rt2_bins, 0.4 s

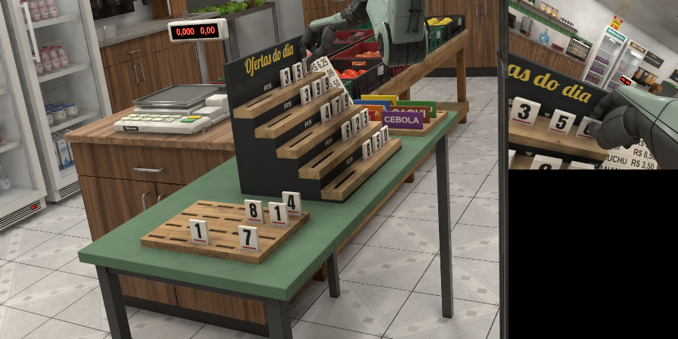R 414 -553 1053, 38 3 -92, 81 -49 32, 0, tips 24 67 141, 28 88 151, 7 42 110, -13 46 71. Base. Camera 19 1319 1391, 30 -90 -32, -95 -27 -13

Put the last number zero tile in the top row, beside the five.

0 128 129 127 128 128 128 255 128 128 128 128 128 128 128 128 128 128 128 128 128 128 128
